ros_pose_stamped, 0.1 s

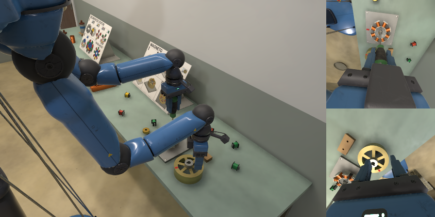R 475 -362 113, 0 0 -100, -77 -63 1, 55. L 557 -170 231, 0 0 -100, 95 -31 0, 30. Base. Camera -109 -683 836, 62 53 -59, 65 -76 1
right_pose: {position: {x: 0.4746, y: -0.3624, z: 0.1127}, orientation: {x: 0.904, y: -0.428, z: -0.001, w: 0.003}}
right_gripper: {position: 0.0547}
left_pose: {position: {x: 0.5568, y: -0.1701, z: 0.2309}, orientation: {x: 0.809, y: 0.588, z: -0.003, w: 0.001}}
left_gripper: {position: 0.0299}
base: {forward: 0.0000, left: 0.0000, turn_left: 0.000}

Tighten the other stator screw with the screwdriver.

right_pose: {position: {x: 0.4746, y: -0.3624, z: 0.1126}, orientation: {x: 0.904, y: -0.428, z: -0.001, w: 0.003}}
left_pose: {position: {x: 0.5557, y: -0.1687, z: 0.2306}, orientation: {x: 0.763, y: 0.647, z: -0.002, w: 0.001}}
left_gripper: {position: 0.0004}
base: {forward: 0.0001, left: 0.0001, turn_left: 0.000}
